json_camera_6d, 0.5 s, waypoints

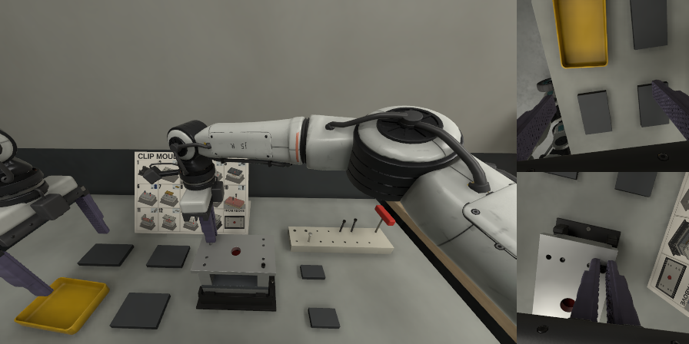R -122 163 447, 0 86 52, -4 -52 86, 9. L -397 181 376, 0 86 52, 3 -52 86, 128. Base. Camera 527, 0 -86 -51
{"right": {"position": [-0.122, 0.163, 0.447], "rotation": [-0.999, 0.024, -0.037, -0.044, -0.516, 0.856], "gripper": 0.009}, "left": {"position": [-0.397, 0.181, 0.376], "rotation": [-1.000, -0.012, 0.025, 0.028, -0.517, 0.855], "gripper": 0.128}, "base": [0.000, 0.000, 0.000]}

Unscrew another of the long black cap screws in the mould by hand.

{"right": {"position": [-0.121, 0.163, 0.447], "rotation": [-0.907, 0.218, -0.360, -0.421, -0.468, 0.777], "gripper": 0.000}, "left": {"position": [-0.397, 0.181, 0.376], "rotation": [-1.000, -0.012, 0.025, 0.028, -0.517, 0.855], "gripper": 0.128}, "base": [0.000, 0.000, 0.000]}
